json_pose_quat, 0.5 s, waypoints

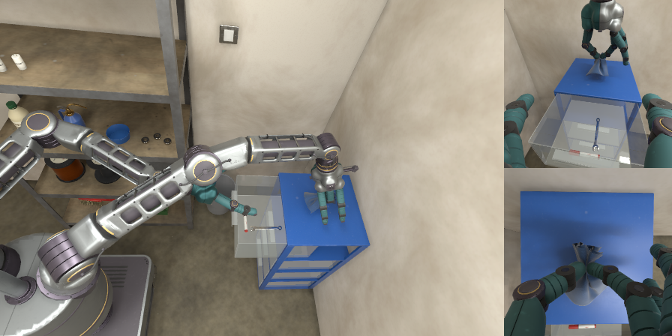R 352 -1139 997, -2 -34 -94, -100 -1 2, 0, tips 0 -19 231, 37 124 232, 0 10 232, -37 124 232. L 348 -755 1053, 16 -95 -27, -99 -17 0, 202, tips 0 119 232, 37 -164 206, 0 -117 235, -37 -164 206. Camera -264 -627 2049, 57 -13 -81, -5 -99 13
{"right": {"position": [0.352, -1.139, 0.997], "rotation": [0.131, 0.700, -0.692, 0.116], "gripper": 0.000, "thumb": [0.000, -0.019, 0.231], "index": [0.037, 0.124, 0.232], "middle": [0.000, 0.010, 0.232], "ring": [-0.037, 0.124, 0.232]}, "left": {"position": [0.348, -0.755, 1.053], "rotation": [0.388, 0.611, -0.514, 0.461], "gripper": 0.202, "thumb": [0.000, 0.119, 0.232], "index": [0.037, -0.164, 0.206], "middle": [0.000, -0.117, 0.235], "ring": [-0.037, -0.164, 0.206]}}

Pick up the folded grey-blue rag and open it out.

{"right": {"position": [0.351, -1.125, 1.021], "rotation": [0.159, 0.695, -0.686, 0.145], "thumb": [0.000, -0.009, 0.227], "index": [0.037, 0.125, 0.232], "middle": [0.000, -0.004, 0.226]}, "left": {"position": [0.348, -0.754, 1.052], "rotation": [0.391, 0.612, -0.514, 0.457], "gripper": 0.184, "thumb": [0.000, 0.107, 0.232], "index": [0.037, -0.165, 0.206], "middle": [0.000, -0.104, 0.235], "ring": [-0.037, -0.165, 0.206]}}
